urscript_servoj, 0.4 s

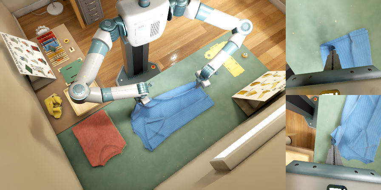R joints 94 47 -106 126 90 -80 -23, 459 -218 185, -10 -2 -99, 98 19 -10, 3. L joints 84 49 -112 116 -107 68 -21, 505 258 64, 1 0 -100, 100 -4 1, 2. Torso joints 787. Base. Camera 859 -393 1452, -32 16 -94, 42 91 1
servoj([1.6480, 0.8165, -1.8516, 2.1955, 1.5751, -1.3948, -0.3958]) # right
rq_move(250) # right
servoj([1.4676, 0.8502, -1.9605, 2.0322, -1.8661, 1.1864, -0.3599]) # left
rq_move(250) # left
set_torso([0.787])
set_base([0.000, 0.000, 0.0000])

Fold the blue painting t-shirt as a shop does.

servoj([1.6487, 0.8162, -1.8513, 2.1945, 1.5763, -1.3958, -0.3958]) # right
servoj([1.4850, 0.9130, -1.9514, 2.1722, -1.8809, 1.2329, -0.2108]) # left
rq_move(252) # left
set_base([0.000, 0.000, -0.0001])
